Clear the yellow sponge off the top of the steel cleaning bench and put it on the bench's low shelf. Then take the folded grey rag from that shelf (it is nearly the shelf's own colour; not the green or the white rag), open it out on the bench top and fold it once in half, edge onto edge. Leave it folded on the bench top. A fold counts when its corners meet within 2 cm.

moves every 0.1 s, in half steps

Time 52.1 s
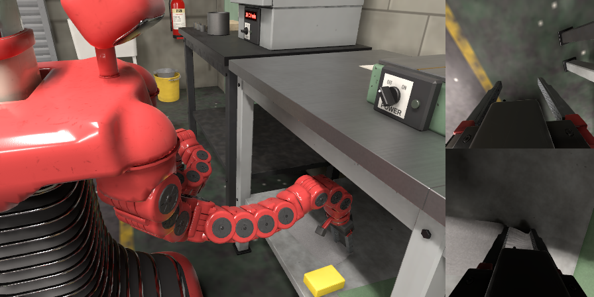C527 R602697454530594517549500413046e538635419 L449705538500600500600500503080e478642500

R498506500500500500516
hold
hold
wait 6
R498498500
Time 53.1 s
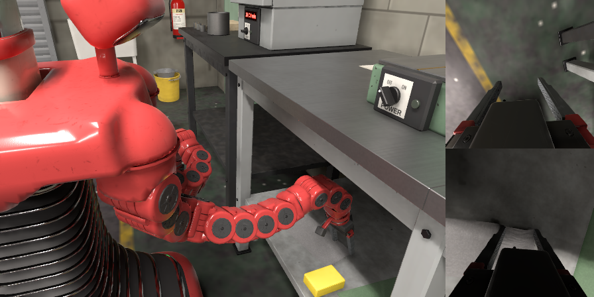C527 R602697454530594517549500413062e538635419 L449705538500600500600500503080e478642500

R498488498
R498476498500506500500
R496464498500512500497
R494466498500524498500
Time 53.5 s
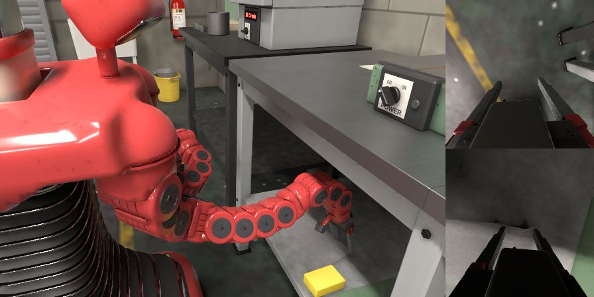C527 R602694454531594516546500411059e537634419 L449705538500600500600500503080e478642500

R490478499500536498500
R488490497500546496500
R486494495502550496497
R486496495502550496500
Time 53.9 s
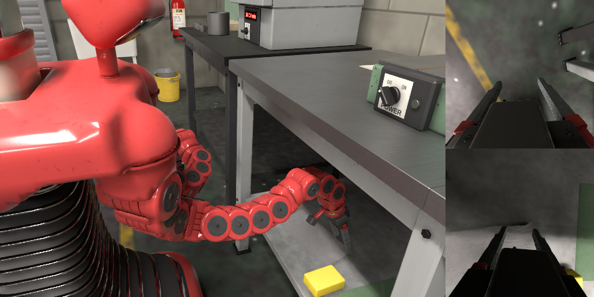C527 R600692453536593508524499403056e534633422 L449705538500600500600500503080e478642500

R486496495500550496500
R486494495500552496500
R484494497500552494497
R484494497500550494500
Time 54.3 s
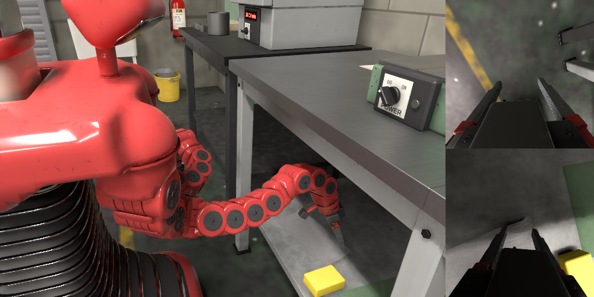C527 R598691453539592498496499400053e530632427 L449705538500600500600500503080e478642500

R486494497500548494500
R488496497500540496500e477480546
R490496497500530498500
hold
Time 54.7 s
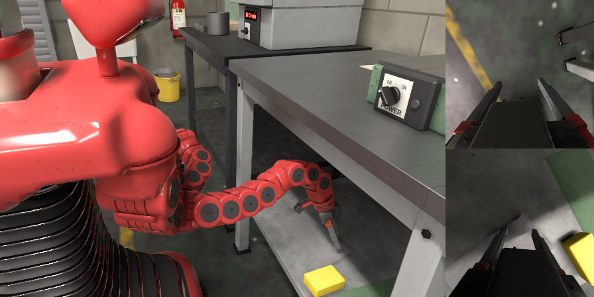C527 R596691453539591490475500403053e527629434 L449705538500600500600500503080e478642500

R496496498
hold
hold
hold
R492510503
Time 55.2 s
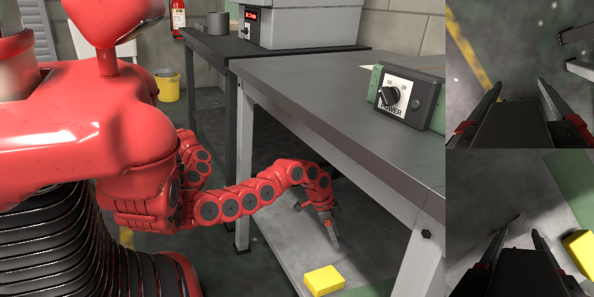C527 R596691452539591489473500404053e526629436 L449705538500600500600500503080e478642500

R486522505
R486530505
R490530503
R496524500
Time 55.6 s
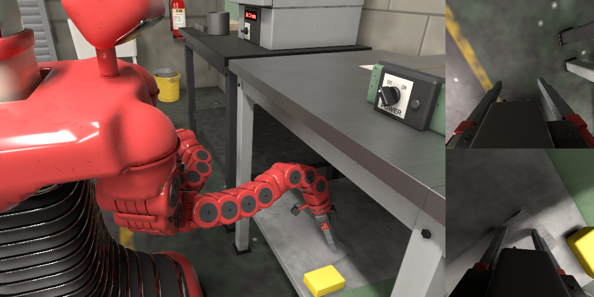C527 R594696453539591488473499404053e525631435 L449705538500600500600500503080e478642500

R498518500
R500510500
R500504500502500500497
hold
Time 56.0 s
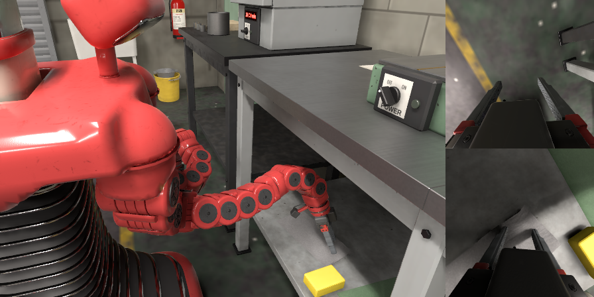C527 R594697453539591489473500404053e525633435 L449705538500600500600500503080e478642500

hold
hold
R498502498498502500490
hold
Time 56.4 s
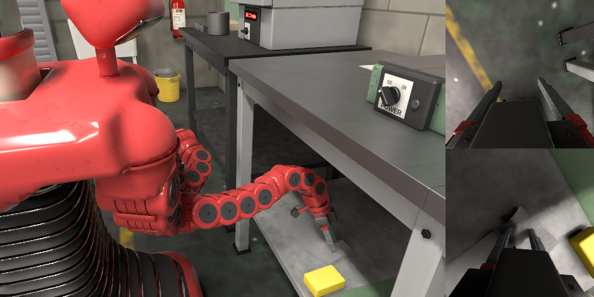C527 R594697453539591489473500404040e525633435 L449705538500600500600500503080e478642500

hold
hold
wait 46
R498504498500500502490
R498504498500500502490
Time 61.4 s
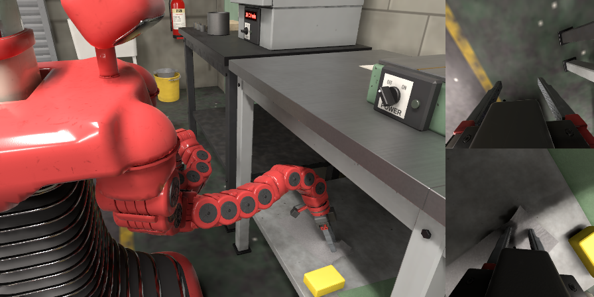C527 R594697453540591489472500404038e525633436 L449705538500600500600500503080e478642500

R498504498500500502490
hold
hold
hold
R500504498500500500490
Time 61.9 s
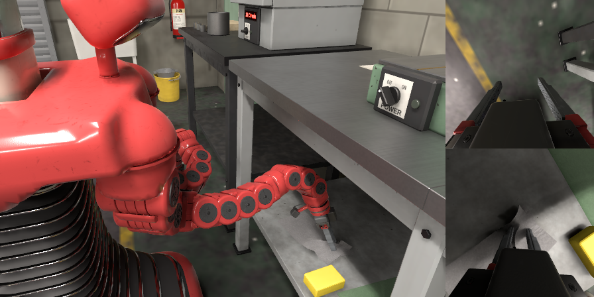C527 R594697453539591489472500404028e525632436 L449705538500600500600500503080e478642500

R500502498500500500490
R498502498500500500497
hold
hold
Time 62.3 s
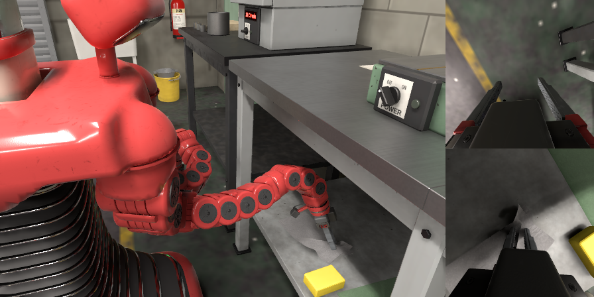C527 R594697453540591489473500404016e525633435 L449705538500600500600500503080e478642500

hold
R500502498500500502492
R500502498500500502492
R500500498500500502495
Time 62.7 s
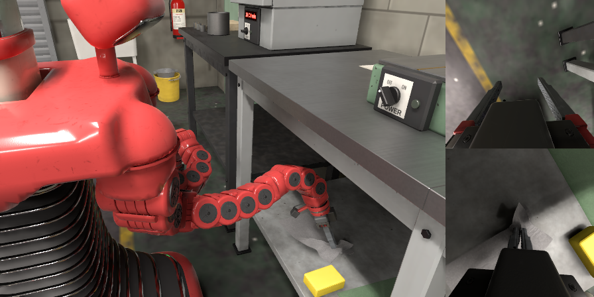C527 R594697453539591489473500404005e525632435 L449705538500600500600500503080e478642500

R498498498
R498496498
hold
R498494498
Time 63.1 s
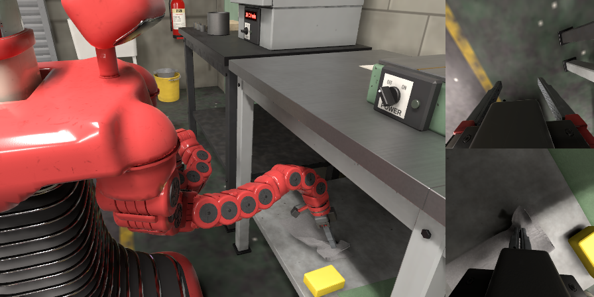C527 R594697453539592489473500404002e525632435 L449705538500600500600500503080e478642500

hold
hold
hold
hold
R502496500500500498500e504506500
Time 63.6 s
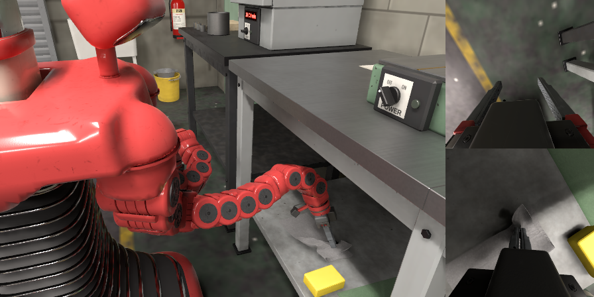C527 R594696453539592489473500404002e525632435 L449705538500600500600500503080e478642500

Re509518489
R500498500e515528483
Re517532479
R498500498e517530483
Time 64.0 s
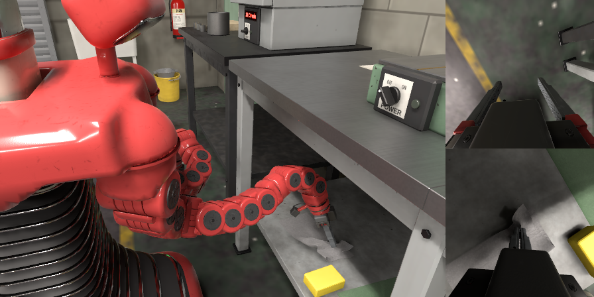C527 R594696453539591488472500404002e526635433 L449705538500600500600500503080e478642500

Re515528487
Re513526491
hold
Re510516501
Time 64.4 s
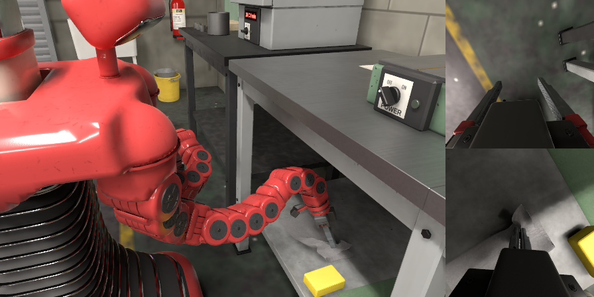C527 R594697453539591489473500404002e528640431 L449705538500600500600500503080e478642500

Re506514504
Re504518506
hold
Re503520508
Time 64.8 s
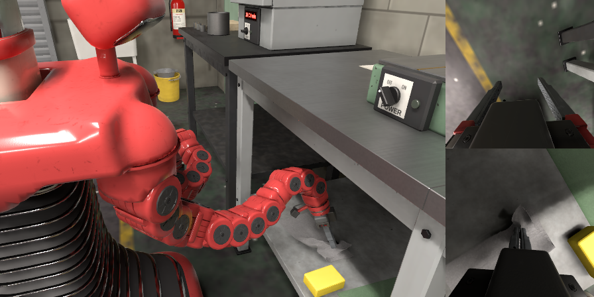C527 R594697453540591489473500404002e529642431 L449705538500600500600500503080e479642500

hold
Re499510510
Re497506512
Re495506512
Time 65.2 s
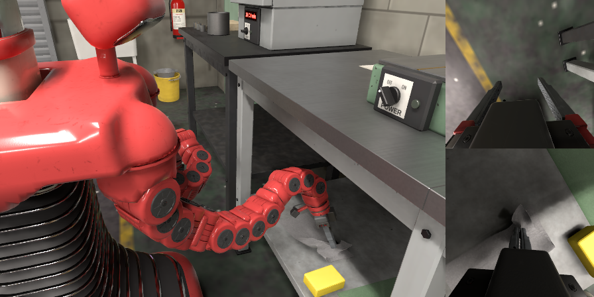C527 R594697453539591488472500404002e529643432 L449705538500600500600500503080e478642500

Re495502512
Re493500514
Re491498517
Re491496517
Re489494519
Re487490519
Re487486519
Re485482519
Re485478517
Re487472515
Re493500514
R496488500500498502500e483460513 Le500500502
R488478499e505480488
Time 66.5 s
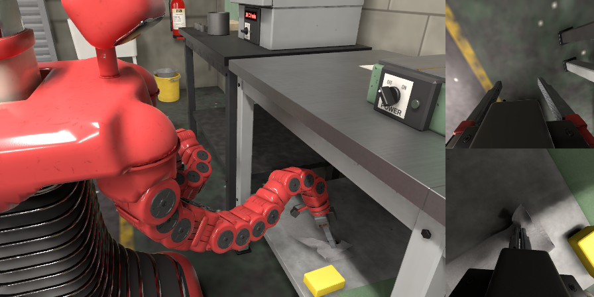C527 R594697453539591488473499404002e528643432 L449705538500600500600500503080e478642500

R474454496502496506500e496492496 Le500504496
R457434491505496508500e490500497 Le500512498
R435436492505490512500e458500527
R417444487503488518500e419474551
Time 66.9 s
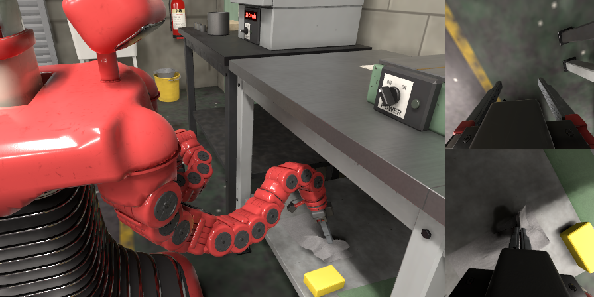C527 R590690453538592490476499403002e528642430 L450705538500600500600500503080e479643500

R397456483505486522500e387442553 L498498500
R378462478508484524500e376426538
R364470473508482526500e370430532
R354472471510480527500e371440522 L500498498e502498500
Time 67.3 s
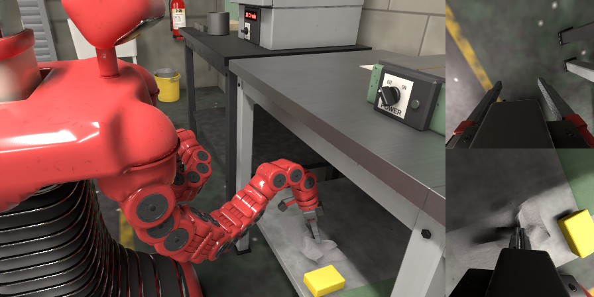C527 R579691452531595492482497402002e517642436 L449705538500600500600500503080e478643500

R358484471510480525500 Le500502498
R374512470506484526500
R417536479501490518500
R451536489499494510500 L500498500
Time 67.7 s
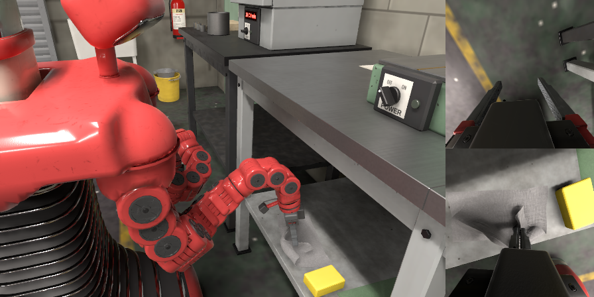C527 R559691449520598499492500400002e500637438 L449705538500600500600500503080e478643500

R474524494498496506500
R486512497
hold
hold
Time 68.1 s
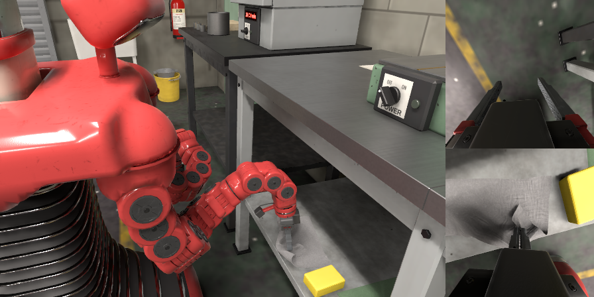C527 R556694448517598498493500400002e498638438 L449705538500600500600500503080e478643500

hold
hold
hold
R500498500502500500510
R500498500502500500506
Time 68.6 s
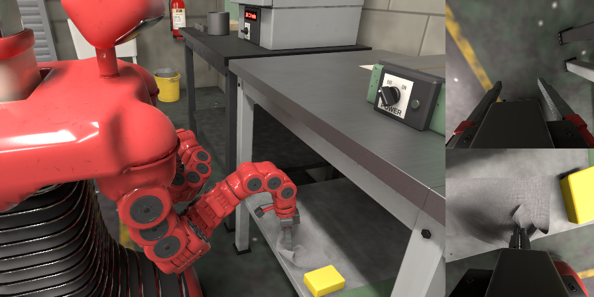C527 R556694448517599499493500400005e498638438 L449705538500600500600500503080e478643500

R500496500500500500517
R500494500
R500492498500500500523
R500488498
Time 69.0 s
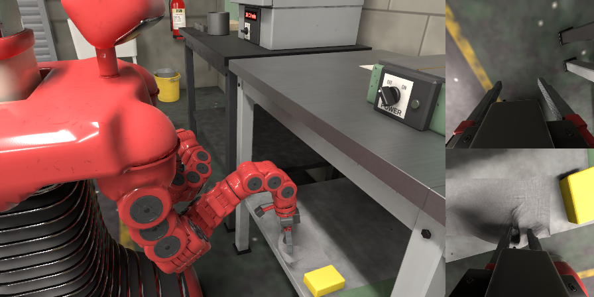C527 R556694448517599499493500400033e498638438 L449705538500600500600500503080e478643500

R504476500500500500517
R510448503
R514428505500500500509
R514426505
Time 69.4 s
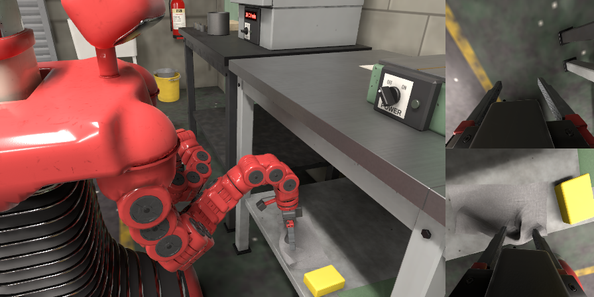C527 R557686449517599498493500400056e500634439 L449705538500600500600500503080e478643500

R512442503
R508464499
R504484498
hold
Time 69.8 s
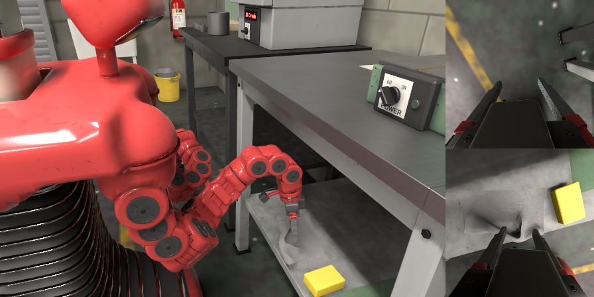C527 R559680449517599499493500400056e502628439 L449705538500600500600500503080e478643500

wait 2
R500500500
R504504500502498500500
R510514499506498500500
R518524499508496501500
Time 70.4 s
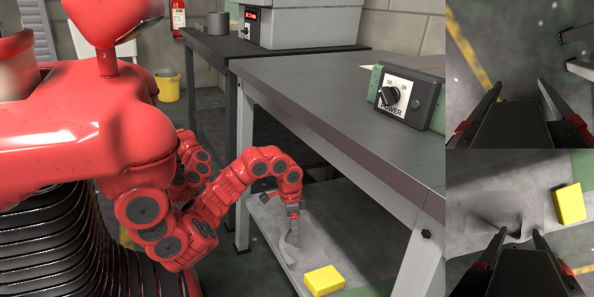C527 R559681449517599499494501400056e502628439 L449705538500600500600500503080e478643500

R526534496512494501500e527534480
R534538496516492499500e534548474 Le502498498
R542540493520488497500e538558466 Le500500500
R551538489522486493500e541564455
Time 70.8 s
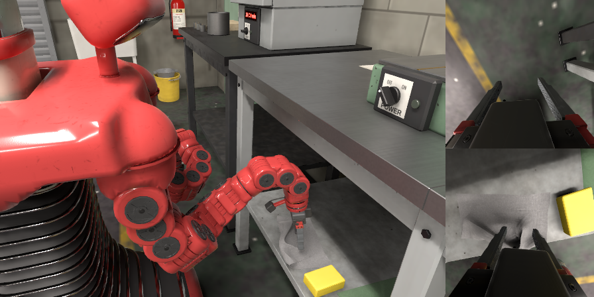C527 R564688449517598507498508400056e507634435 L449705538500600500600500503080e478642500

R561532484521482489500e545564445
R567524480521480483500e542568435
R569512476521476477500e539570425
R568498472520472471500e535566418
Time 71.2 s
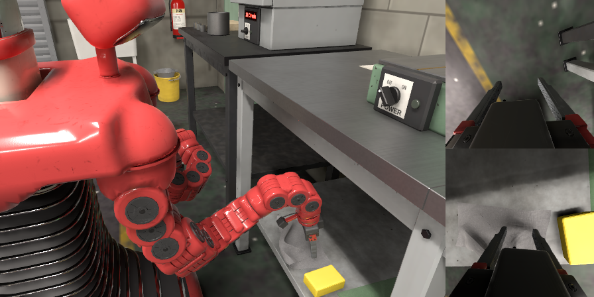C527 R574692446522595520509519402056e514645425 L449705538500600500600500503080e478642500

R562486470516466467500e530560412
R554472472514460463500e526552408
R541462475508456461500e520544407
R525458480504454462500e516538407
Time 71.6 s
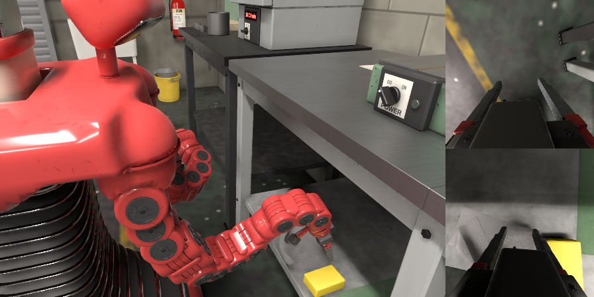C527 R583690442533589532528523407056e519653411 L449705538500600500600500503080e478642500

R507458488500452464500e510530411
R494460494496452466500e507522417
R482466499494452470500e503516426
R474470504492454474500e502510434
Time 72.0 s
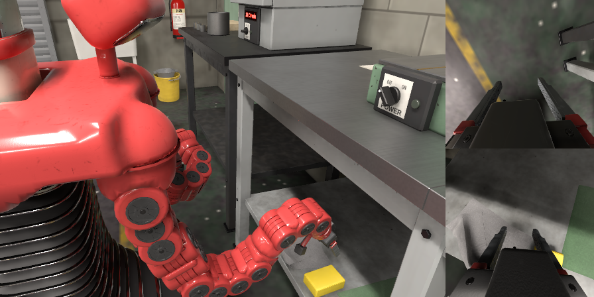C527 R584684440541582541558512419056e520657398 L449705538500600500600500503080e478642500

R470476506493460478500e500506444
R468484506493466484500e499502456
R472490506495474488500e498502468
R480494503497482492500e499500480
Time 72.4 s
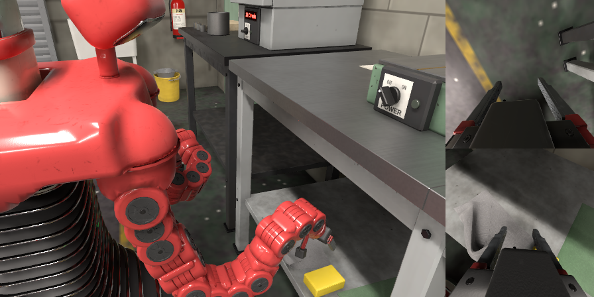C527 R579680440540579546574502432056e520658390 L449705538500600500600500503080e478642500

R490496501498490496500
hold
hold
hold
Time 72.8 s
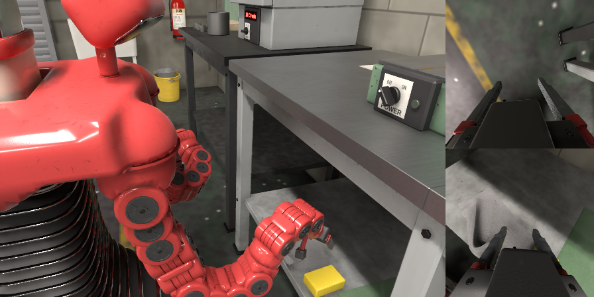C527 R578680441540579547577500436056e519658389 L449705538500600500600500503080e478642500

R498500500498500504497
R496504500492500506494e518488501
R492512501485500515500e532478502
R488520501479500519497e552462491
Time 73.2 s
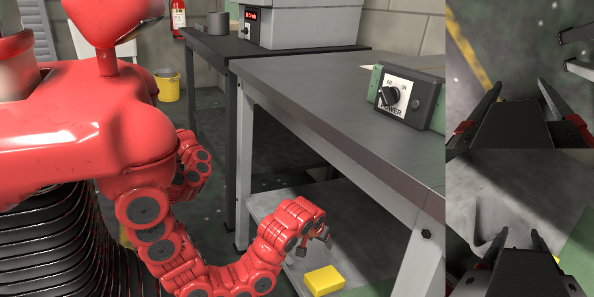C527 R578681441537581544577500436050e521657389 L449705538500600500600500503080e478642500

R486524499474498526500e563446486
R486524497472498528496e565434488
R486522495472498528500e560430502
R486522495472500528496e549432517
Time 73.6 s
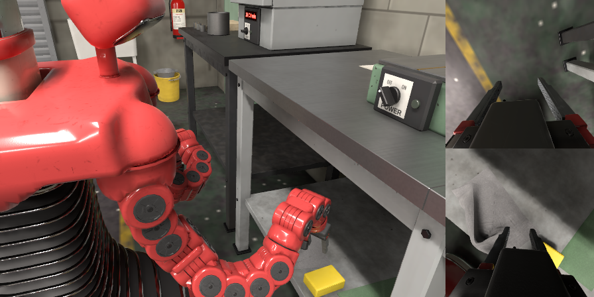C527 R575686441523593530577502437039e531648388 L449705538500600500600500503080e478642500

R486518497472500528500e538434534
R484522497472500528500e527438548 Le500506498
R486526497477500523500e513454549 Le498506500
R490534499483500515500e501474544
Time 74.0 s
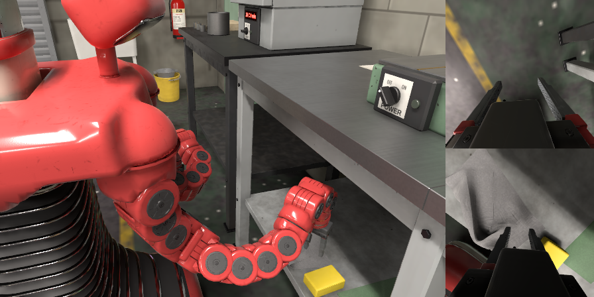C527 R573690440508598517577505436039e536638393 L449705538500600500600500503080e478643500

R494542496489500509500
R498542498
R500534498
R500520500500500498506
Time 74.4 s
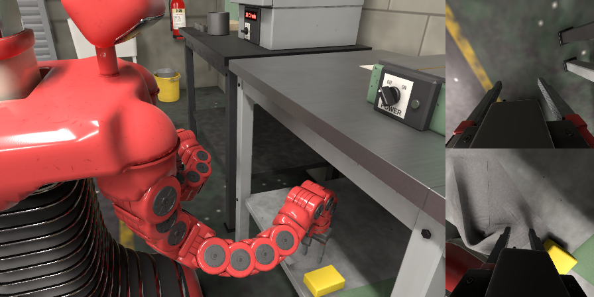C527 R572697440505599513577505436039e535638397 L449705538500600500600500503080e478643500

R498508502
R494502504500500498515
R490502507
R489502509500500500511
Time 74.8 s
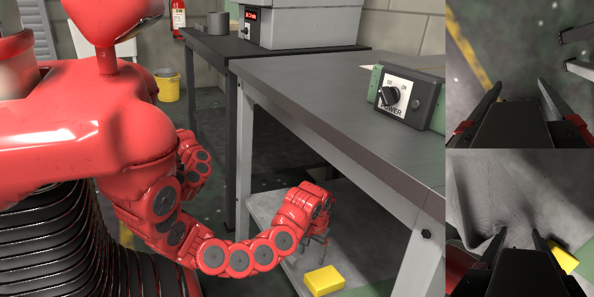C527 R572697441506599512577503436061e535639397 L449705538500600500600500503080e478642500

R487502511500500500500
R487502511500500500510
R487502511
R487502511500500500505
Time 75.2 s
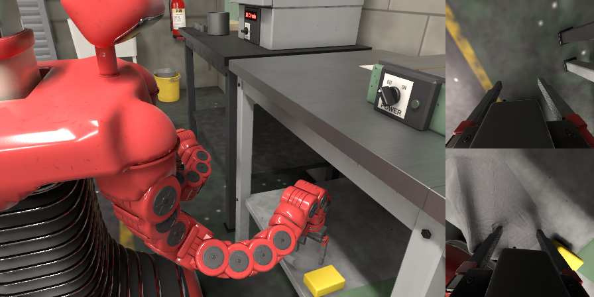C527 R570697442507599512577502436080e534640398 L449705538500600500600500503080e478643500

R489502511
R491502509
R492502506
R494498504
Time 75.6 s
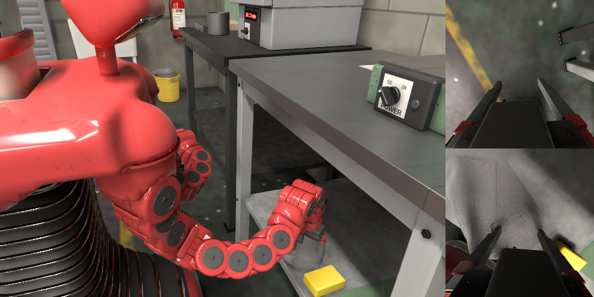C527 R569698443508599511577501436080e533640399 L449705538500600500600500503080e478643500

R496486502
R500472500502500500490
R510464495502500500490
R519464489500500498484
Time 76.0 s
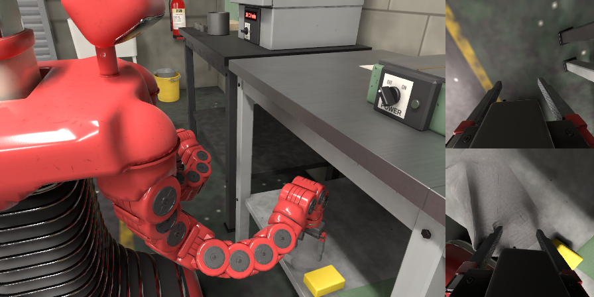C527 R569695443507599512577502436074e534639399 L449705538500600500600500503080e478643500

R531474480
R537482478498500498496
R533490478
R525494482498500498500
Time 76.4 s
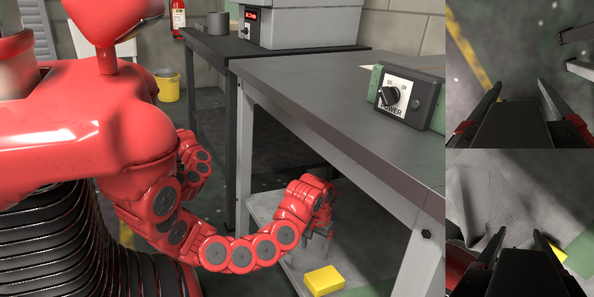C527 R574691441508599511577501436060e536636399 L449705538500600500600500503080e478642500

R515496489
hold
hold
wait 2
R498510500
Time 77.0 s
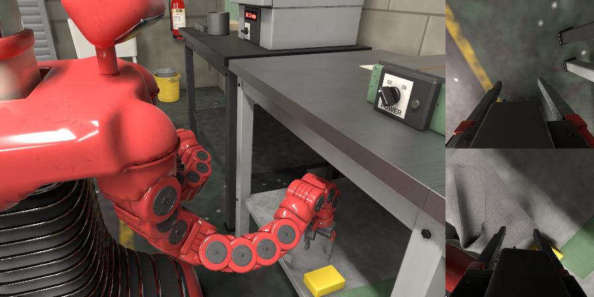C527 R576691439509599510577500436060e536635399 L449705538500600500600500503080e478642500

R498522500
R498532500
R498534500
R500530500
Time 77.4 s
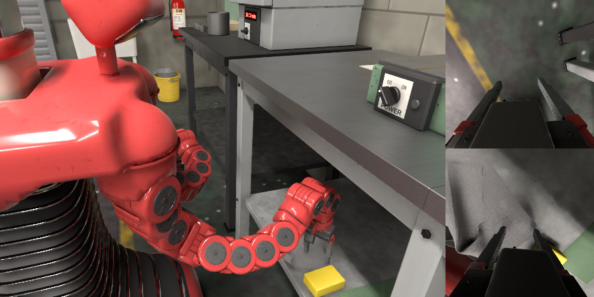C527 R576695439509599510577500436060e536638399 L449705538500600500600500503080e478642500

R498524500
hold
hold
R498506498
hold
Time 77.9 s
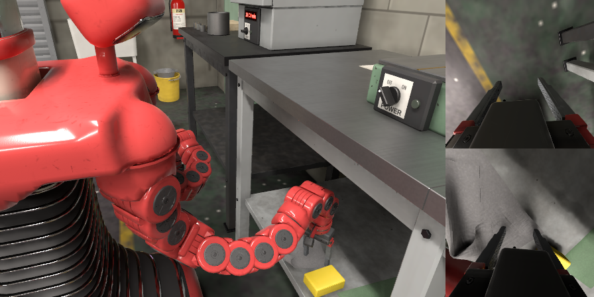C527 R576698440509599510577500436060e535639399 L449705538500600500600500503080e478642500

hold
R498506498500500500490
R498506498500500500490
R498506498500500500490
R498506498500500502497
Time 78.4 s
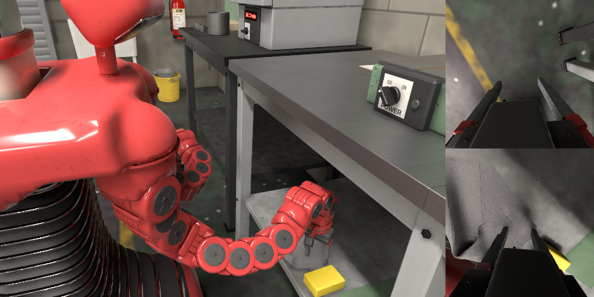C527 R576698440509599510577499436049e535639399 L449705538500600500600500503080e478643500

hold
hold
R498506498500500500490
hold
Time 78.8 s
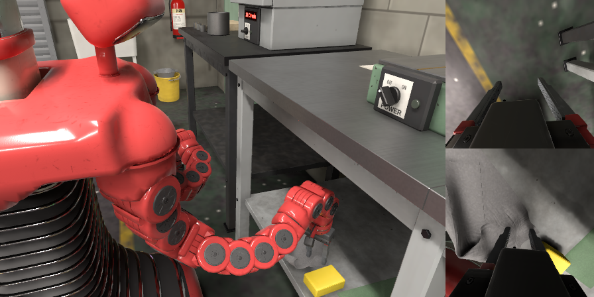C527 R576698439509599510577500436037e535639399 L449705538500600500600500503080e478643500

R498506498500500500497
hold
hold
hold
R498506498500500502490
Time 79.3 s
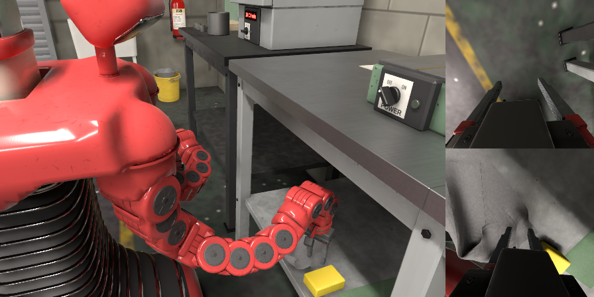C527 R576698439509599510577499436035e535639399 L449705538500600500600500503080e478643500

hold
R498506500500500502497
hold
hold
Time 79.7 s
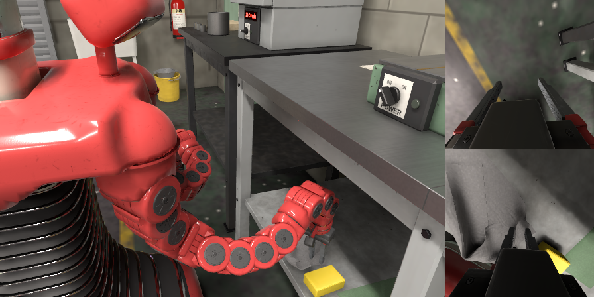C527 R576698439509599510577500436022e535639399 L449705538500600500600500503080e478643500

R496506498
R496506498502500500490
hold
R498506498500500500497
